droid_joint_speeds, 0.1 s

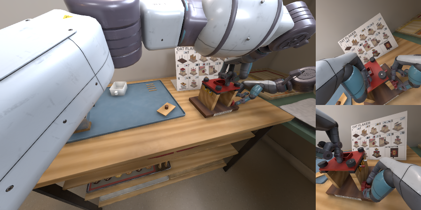R joints 94 87 -60 95 130 -52 0, 691 -487 56, -11 66 -74, 99 12 -3, 10, tips 22 35 153, 24 78 154, 9 54 83. L joints 145 -15 -92 75 72 -92 96, 690 -396 164, 1 -1 -100, -99 -12 -1, 0, tips 29 -54 100, 26 -61 154, 8 -54 93. Torso joints 279. Camera 263 -10 400, 78 -8 -62, -11 -99 0

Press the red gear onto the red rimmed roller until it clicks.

[0.00, 0.00, 0.01, -0.01, 0.01, -0.01, -0.01, 0.94, 0.000, 0.000, 0.000, 0.000, 0.000, 0.000, -0.005, -0.003, 0.040, 0.00, -0.01, 0.00, -0.01, 0.00, 0.00, 0.00, 1.00, 0.000, 0.000, 0.000, 0.000, 0.000, 0.000, 0.000, 0.000, 0.000, 0.000]
